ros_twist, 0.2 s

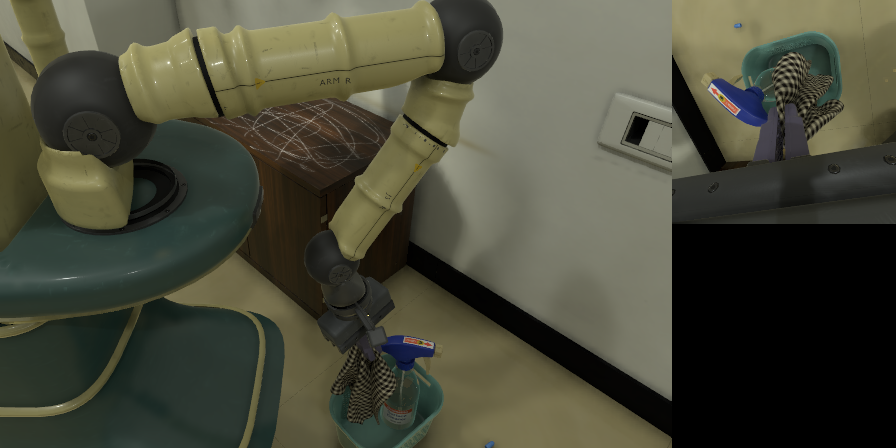R 360 53 289, 29 5 -96, -73 -64 -25, 5. Camera 312 -465 973, -2 78 -63, 100 2 0

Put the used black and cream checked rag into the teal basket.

twist: {linear: {x: 0.039, y: 0.007, z: -0.092}, angular: {x: 0.11, y: 0.00, z: -0.40}}
gripper: {position: 0.007}
